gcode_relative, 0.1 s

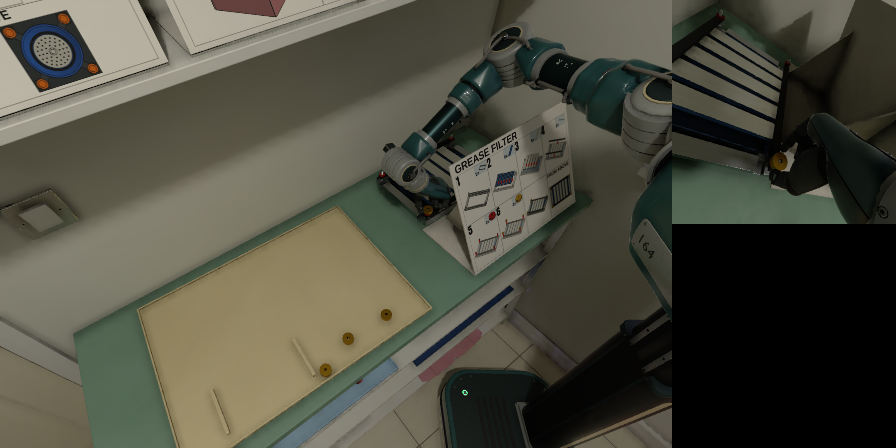R 304 -412 911, 0 0 -100, -93 -37 0, 16, tips 15 26 125, 15 69 126, 6 45 70, -10 41 62, -21 41 56. Base. Camera 479 274 1649, 8 -65 -76, -100 -5 -7

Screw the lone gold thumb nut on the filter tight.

G91 G1 X0.0 Y0.0 Z0.0 A0.0 B0.0 C0.0 S13.8
M100 (thumb) -6.9 3.6 0.0
M100 (index) 6.8 -3.1 0.0
